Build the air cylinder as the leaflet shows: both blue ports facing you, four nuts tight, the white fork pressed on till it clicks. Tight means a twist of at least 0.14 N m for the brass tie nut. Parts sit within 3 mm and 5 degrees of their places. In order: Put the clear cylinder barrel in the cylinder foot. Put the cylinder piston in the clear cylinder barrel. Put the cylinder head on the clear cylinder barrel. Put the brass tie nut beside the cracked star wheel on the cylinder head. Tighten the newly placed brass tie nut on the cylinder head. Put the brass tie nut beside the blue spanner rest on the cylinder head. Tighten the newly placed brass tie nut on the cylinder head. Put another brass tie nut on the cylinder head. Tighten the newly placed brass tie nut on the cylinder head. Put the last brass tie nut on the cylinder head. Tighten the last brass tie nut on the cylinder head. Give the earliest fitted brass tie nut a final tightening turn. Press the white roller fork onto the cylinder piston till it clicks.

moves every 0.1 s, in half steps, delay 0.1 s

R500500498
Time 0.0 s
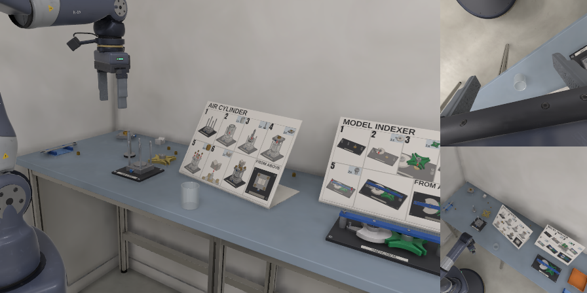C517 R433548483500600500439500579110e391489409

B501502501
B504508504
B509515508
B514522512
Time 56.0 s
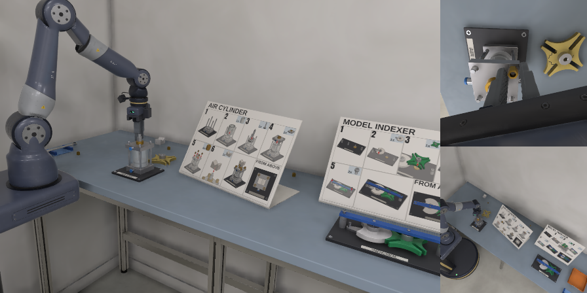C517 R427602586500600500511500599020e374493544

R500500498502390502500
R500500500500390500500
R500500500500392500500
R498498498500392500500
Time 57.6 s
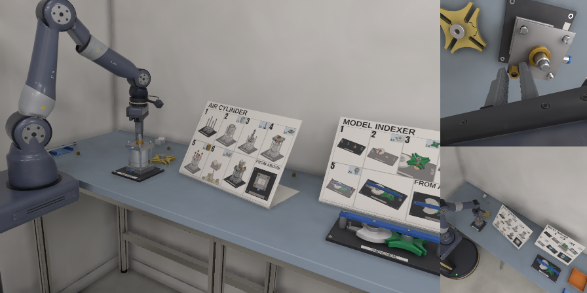C517 R427602586500600500495500400018e374493544

R500498500
R500498500500500500500
hold
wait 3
R500498500500544500500
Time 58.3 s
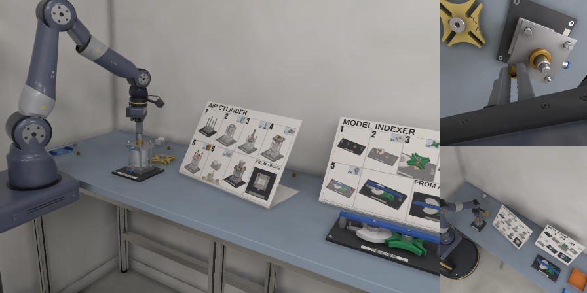C517 R427602586500600500506500400012e375494544

R500498500500586500500
R500498500500600500500
R500498500500602500500
R500498500498602500500
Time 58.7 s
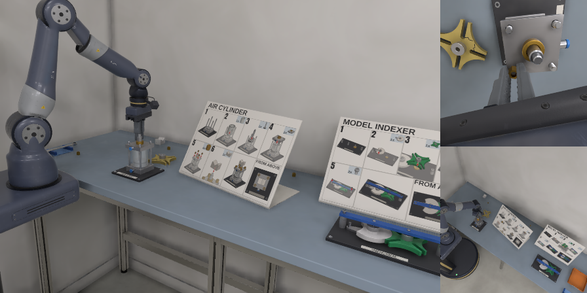C517 R427602586499600500466500406012e374493544

R500498500498602500500
R500498500500602500500
R500498500500602500500
R500498500498602500500
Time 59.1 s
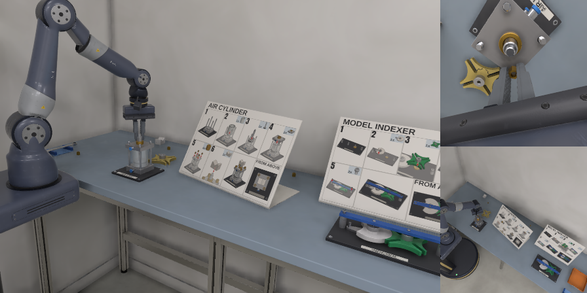C517 R427602586500600500406500466012e374493544

R500498500498602500500
R500498500500600500500
R500498500500602500500
R500498500500604500500
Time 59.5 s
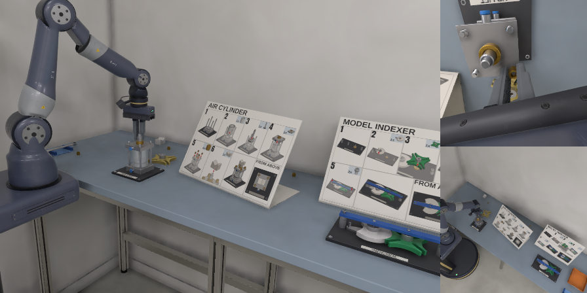C517 R427602586500600500405500533012e374493544

R500498500500602500500
R500498500500602500500
R500498500500600500500
R500498500500600500500
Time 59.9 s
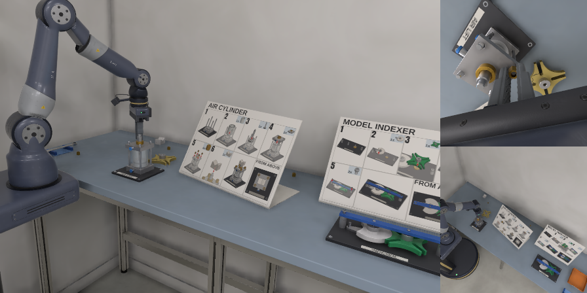C517 R427603586500600500465500594012e374493544

R500498500498602500500
R500498500498602500500
R500498500500602500500
R500498500500600500500
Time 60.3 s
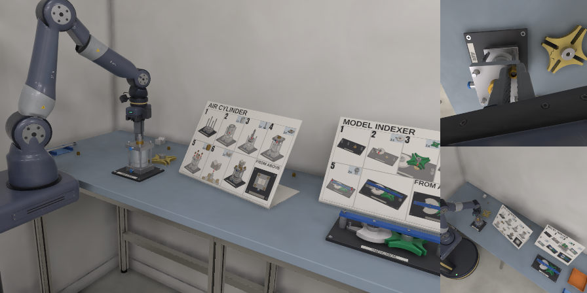C517 R427603586500600500541500591012e374493544

R500498500500600500500
R500498500500604500500
R500498500500602500500
R500498500498602500500
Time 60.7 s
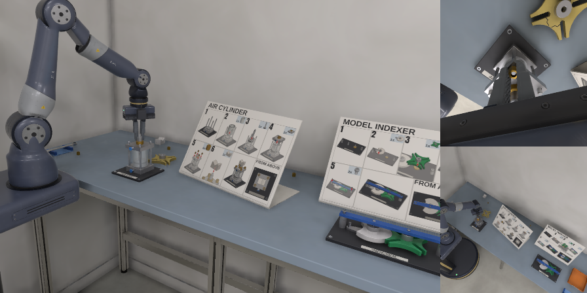C517 R427603586500600500593500537012e374493544

R500498500498602500500
R500498500500600500500
R500498500500596500510
R500498500500558500508
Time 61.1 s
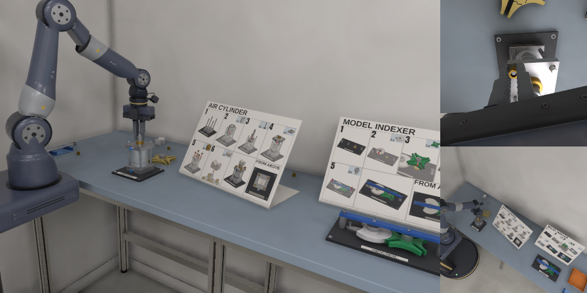C517 R427603586500600500592500460012e374493544

hold
hold
R498500498500500500500
hold
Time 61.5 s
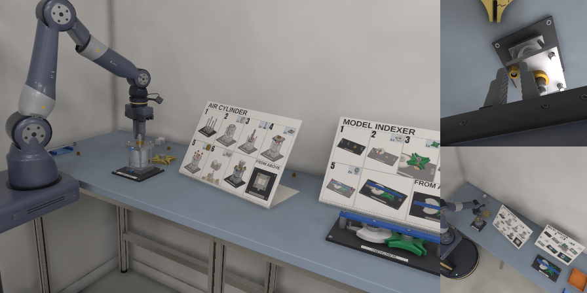C517 R427602586500600500579500438020e374493544

R500500500
hold
hold
R500500498500454500500
R500500498500408500500
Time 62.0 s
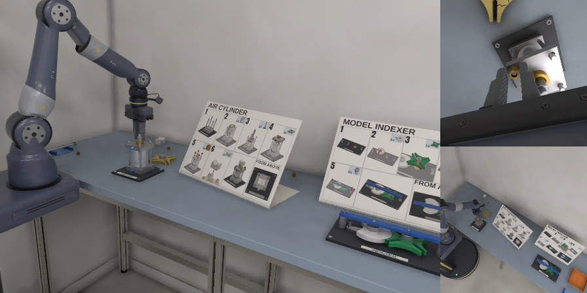C517 R427603586500600500579500438020e374493544

R500500498500396500500
R500498500500392500500
R498498500502392500500
R498500498502392500500
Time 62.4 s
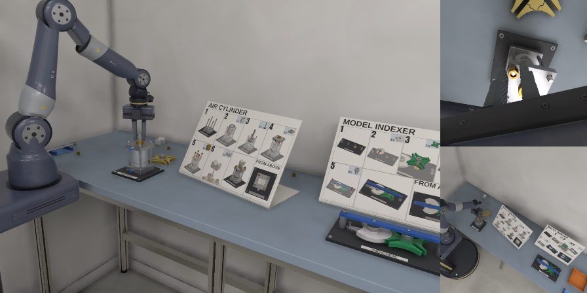C517 R427603586500600500600500508020e374494544

R500500498500392500500
R502498500500394500500
R500500500500394500500
R500500498500394500500
